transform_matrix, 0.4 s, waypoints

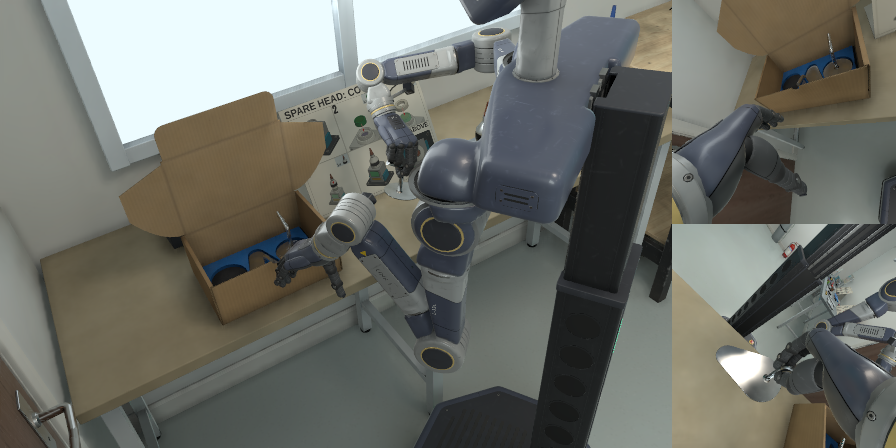R 369 -187 1004, -1 21 -98, -91 40 9, 0, tips 15 39 124, 25 54 125, 6 52 125, -10 42 56, -22 41 51. L 360 223 998, 0 0 -100, -100 0 0, 96, tips 15 12 123, 21 -106 124, 4 -106 125, -13 -107 122, -28 -104 102. Base. Camera -180 876 1807, 46 -64 -62, -85 -51 -11
right matrix: -0.406 -0.914 -0.006 0.369 -0.894 0.396 0.210 -0.187 -0.190 0.090 -0.978 1.004; gripper: 0.000; thumb: 0.015 0.039 0.124; index: 0.025 0.054 0.125; middle: 0.006 0.052 0.125; ring: -0.010 0.042 0.056; little: -0.022 0.041 0.051
left matrix: 0.000 -1.000 -0.002 0.360 -1.000 0.000 0.002 0.223 -0.002 0.002 -1.000 0.998; gripper: 0.096; thumb: 0.015 0.012 0.123; index: 0.021 -0.106 0.124; middle: 0.004 -0.106 0.125; ring: -0.013 -0.107 0.122; little: -0.028 -0.104 0.102
base: 0.000 0.000 0.000

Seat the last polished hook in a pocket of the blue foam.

right matrix: -0.406 -0.914 -0.007 0.369 -0.894 0.395 0.211 -0.187 -0.190 0.092 -0.978 1.010; thumb: 0.015 0.048 0.121; index: 0.023 0.049 0.123; middle: 0.006 0.048 0.123
left matrix: 0.000 -1.000 -0.002 0.360 -1.000 0.000 0.002 0.223 -0.002 0.002 -1.000 1.003
